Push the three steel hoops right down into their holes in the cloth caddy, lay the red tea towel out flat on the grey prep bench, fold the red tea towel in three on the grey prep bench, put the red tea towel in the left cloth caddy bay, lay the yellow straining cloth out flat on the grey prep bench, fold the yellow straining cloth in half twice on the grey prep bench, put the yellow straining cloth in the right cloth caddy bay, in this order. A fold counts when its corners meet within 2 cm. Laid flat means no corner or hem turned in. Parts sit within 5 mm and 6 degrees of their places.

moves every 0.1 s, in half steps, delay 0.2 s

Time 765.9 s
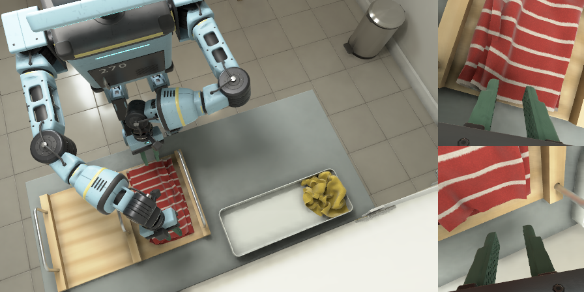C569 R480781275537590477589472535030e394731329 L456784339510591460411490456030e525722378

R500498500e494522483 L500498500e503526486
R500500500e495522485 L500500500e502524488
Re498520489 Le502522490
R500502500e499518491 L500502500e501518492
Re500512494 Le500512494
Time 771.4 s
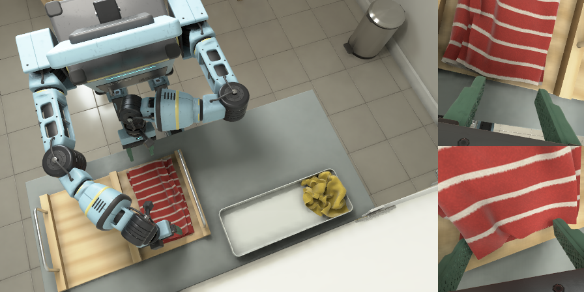C569 R471797275526597499591476535096e397746324 L447780342500593464409485461060e524732372

R501506498500500500500
R500506496
R498506493
R497506490
R496506488
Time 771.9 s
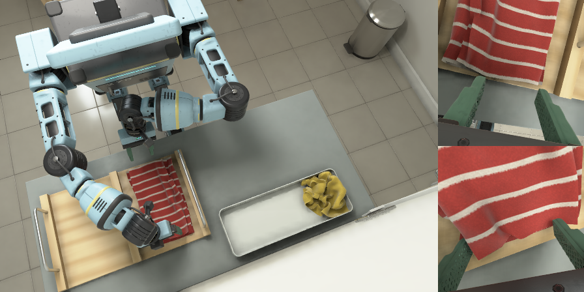C569 R471797275525597499591477535096e398746325 L447780342500593464409485461060e524732372

R497506484
R499506480
R498506482
R499506487
R498504489
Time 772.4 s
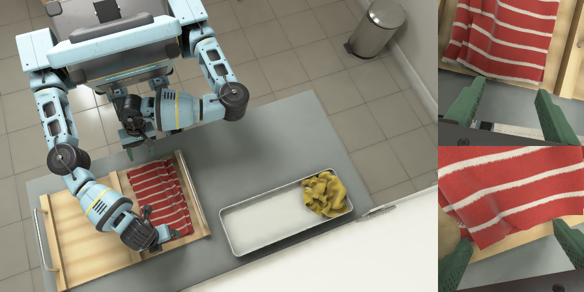C569 R470797272525597499591477535096e401745326 L447780342500593464409485461060e524732372

R499504491
R500502494
R500498496 L500500500
R501488498
R500478500501500498494
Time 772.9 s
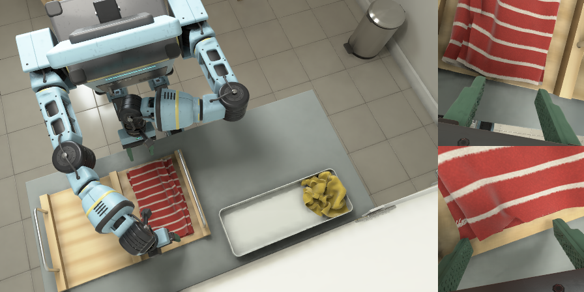C569 R470797269525597499591477535096e405744327 L447780342500593464409485461060e524732372

R494480498502500494500
R485488494504500491494
R476490489506500483500
R471486485508500478494
R468486484508500478500
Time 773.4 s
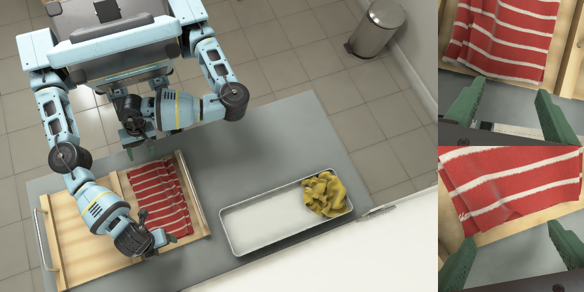C569 R469793268529596500590473534084e401743326 L447780342500593464409485462060e524732372

R468486488508500478494
R474488490507500481500
R481490493505500487494
R493496497
R498500499501500498494
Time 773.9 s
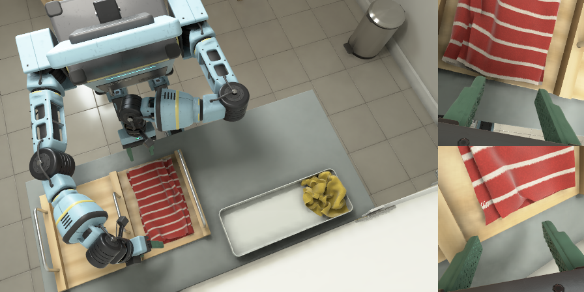C569 R460789265547588507583453531072e388746322 L447780342500593464409485462060e524732372

hold
hold
R497502501503498497496
R495504502505498491500
R494506504508498486494
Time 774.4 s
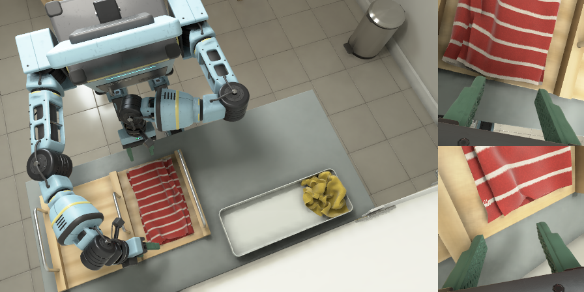C569 R460789264550586508581450531060e386747322 L447780342500593464409485461060e524732372

R492504505512498481500
R492506505512498479494
R492506505512498479500
R491504507512496481494
R491504507510496480500
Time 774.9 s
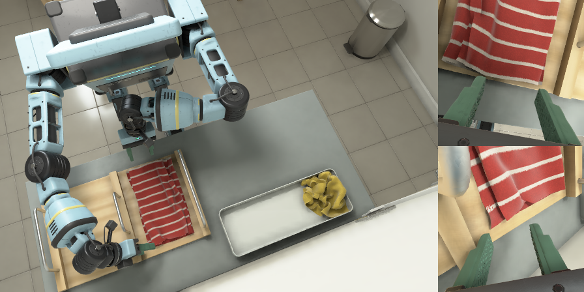C569 R458790265561578516573437528044e382751321 L447780342500593464409485462060e524732372

R493504506508498484494
R495504502507498488500
R497502501
hold
hold
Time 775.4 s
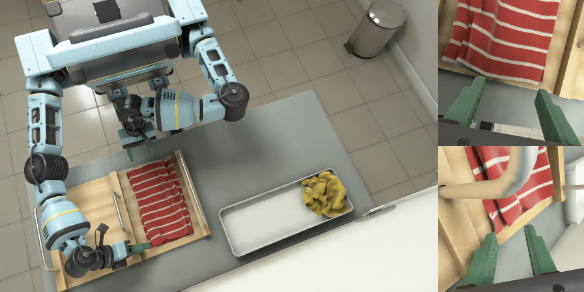C569 R456791267572565524561424524032e380756322 L447780342500593464409485461060e524732372

hold
R507504503500500504495
R514510508499498508500
R516514508498498510494
R514514508498498510495
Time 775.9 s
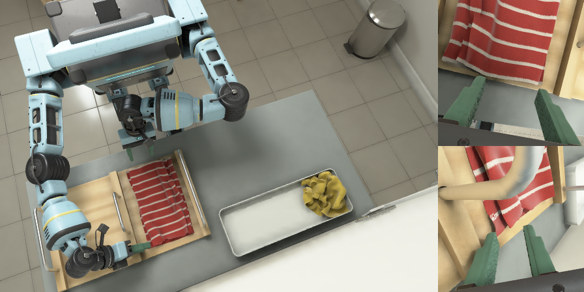C569 R456792267572565524561424523031e381756322 L447780342500593464409485461060e524732372

R515514506498498510500
R515514506499498508500
R515512506
R513512505
R515510506
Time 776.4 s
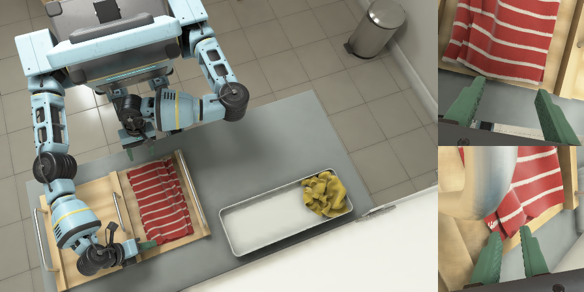C569 R461796269565572525567430526022e387754323 L447780342500593464409485461060e524732372

R516506504500500500503
R516502504
R513500505499500502494
R507504503499500502494
R500504500500500500500
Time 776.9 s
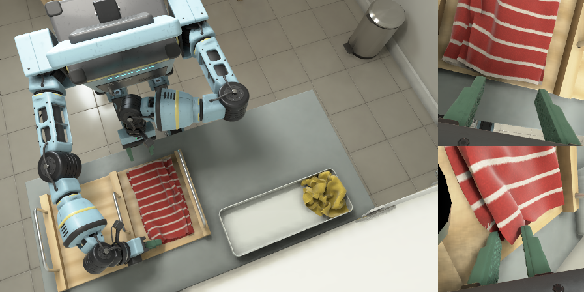C569 R464797270565572525567430526025e390755323 L447780342500593464409485462060e524732372

R496506499
hold
R496508499
R496506499500500500494
R494508498
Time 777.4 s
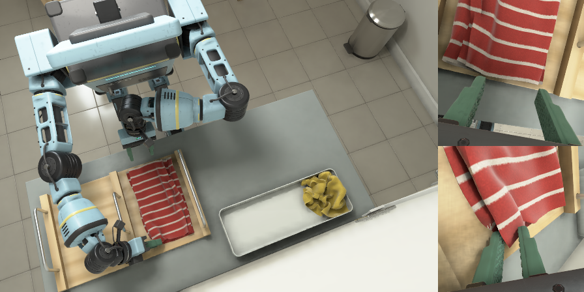C569 R465797271564572525567431526019e390755323 L447780342500593464409485461060e524732372

R494510498
R496504499500500500497
hold
R499502497500500500497
hold
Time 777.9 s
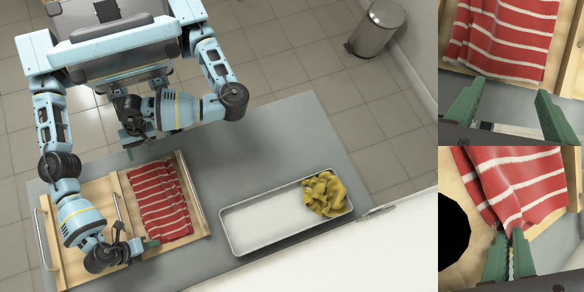C569 R464798270565572525567431526007e390755323 L447780342500593464409485461060e524732372

R500500500
hold
hold
hold
R500496500
R498494499499500502500
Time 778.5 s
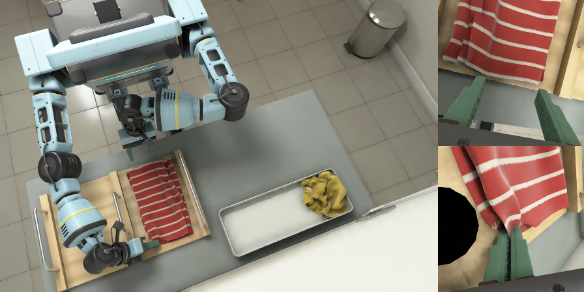C569 R464799270565572525567431526003e390755324 L447780342500593464409485461060e524732372

R493492497499500504500
R489492496497500507500
R485494494496500511500
R483498494496500511500
R483502494495500513500
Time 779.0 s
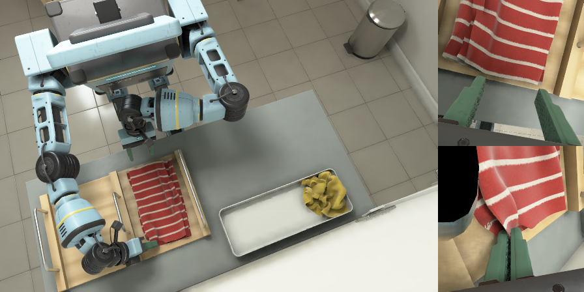C569 R462797270562575524570434527003e389754323 L447780342500593464409485462060e524732372

R484502492495500513500
R486502492496500511500
R489504496496500509500
hold
hold
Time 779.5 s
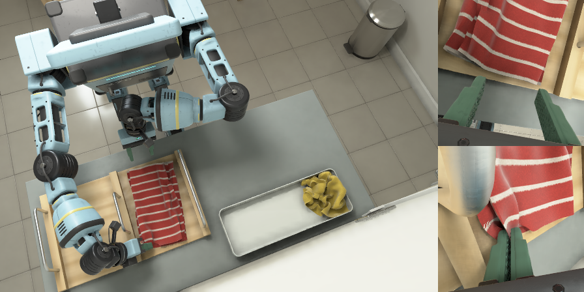C569 R458797268554582521576442529003e389752323 L447780342500593464409485461060e524732372

hold
R498504499
R496506499500500500515
R498504499500500500505
R503500503500500500504
R505500504
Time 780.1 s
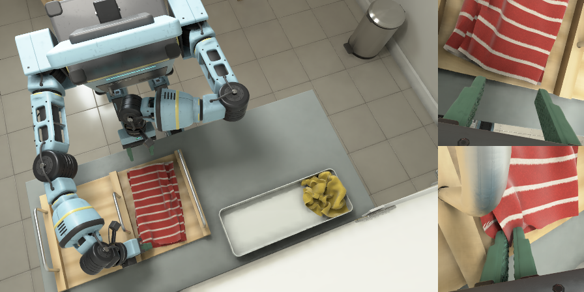C569 R457798268552583520578444530008e388752323 L447780342500593464409485461060e524732372

R506494502500500500506
R506494502
R504496501
R501494498499500504500
R495490496497500507500
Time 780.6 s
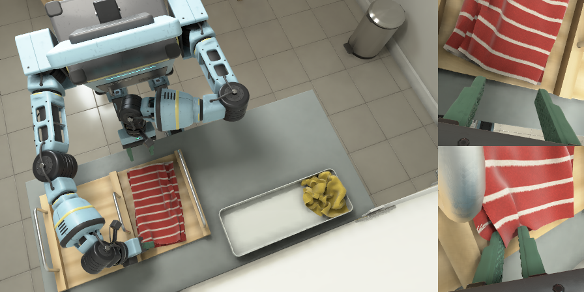C569 R458797268552583520578444529018e388751322 L447780342500593464409485461060e524732372

R493484497
R493480497499500502511
R496480494498502499500
R500482494496502499520
R504478491494504498500
